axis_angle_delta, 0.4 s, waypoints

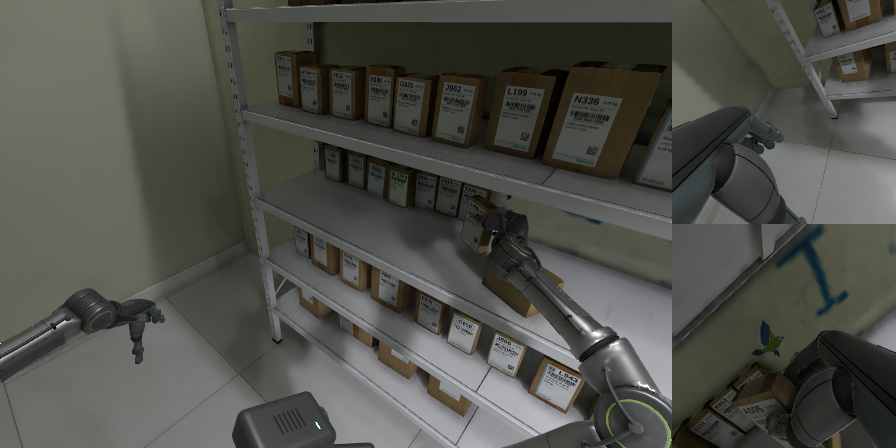R 572 -538 1027, 94 23 -25, 25 -97 1, 27, tips 19 31 148, 25 77 149, 4 77 149, -15 76 145, -33 76 130. L 442 406 755, 0 0 -100, -100 0 0, 114, tips 18 13 147, 25 -124 148, 5 -124 149, -15 -125 145, -33 -123 122. Camera -238 -99 1515, 85 -2 -52, -4 -100 -2

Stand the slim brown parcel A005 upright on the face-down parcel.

right position: -6.1 3.6 4.1; rotation: 0.05 -0.91 0.41 2.3; gripper: 1.3; thumb: -0.1 1.9 -0.5; index: 0.0 -1.0 -0.3; middle: 0.0 -0.4 -0.2; ring: 0.0 -0.3 -0.1; little: 0.0 0.0 0.0
left position: 0.0 0.0 0.0; rotation: -0.10 -0.99 0.10 0.1
